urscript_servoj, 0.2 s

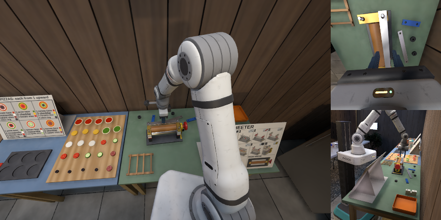R joints -35 31 113 0 36 106, 458 275 174, 0 0 -100, 95 31 0, 36. Torso joints 602. Base. Camera -1 166 810, 64 13 -76, 20 -98 0
servoj([-0.6047, 0.5403, 1.9809, -0.0002, 0.6218, 1.8575])
rq_move(172)
set_torso([0.602])
set_base([0.000, 0.000, 0.0000])

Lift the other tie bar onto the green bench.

servoj([-0.6044, 0.5506, 1.9817, 0.0004, 0.6112, 1.8564])
set_base([0.000, 0.000, 0.0003])
